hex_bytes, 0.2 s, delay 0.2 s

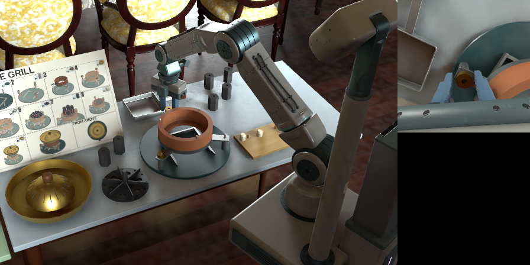R -64 1185 1570, 1 100 -1, 85 -1 -53, 36. Base. Camera 1259, 2 63 77, 100 -3 0

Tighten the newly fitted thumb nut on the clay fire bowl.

8007FF8007F37FF449AB7800800800
